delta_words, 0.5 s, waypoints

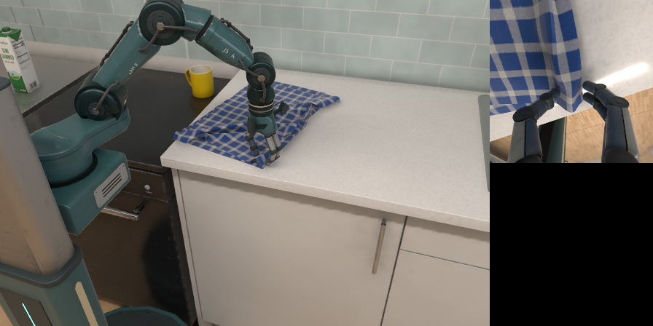R 19 617 891, 1 100 0, 73 -1 -68, 31, tips 0 -23 122, 10 22 123, -10 23 123. Camera 699, -2 58 81, 100 4 0

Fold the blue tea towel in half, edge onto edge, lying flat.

R close 19t500509500i500489500m500489500
